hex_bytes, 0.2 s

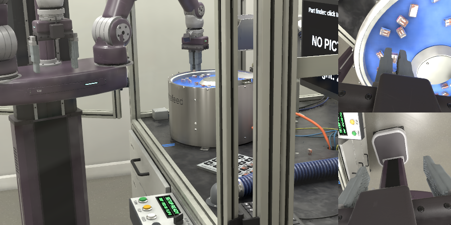R -313 271 1487, 0 100 0, -88 0 -48, 94. L 89 422 2173, 0 100 0, 84 0 -54, 12. Base. Camera 673, -1 27 96, 100 4 0

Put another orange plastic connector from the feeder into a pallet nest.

7FB8017FF8008008000007068D46C5800800800E7B800800800
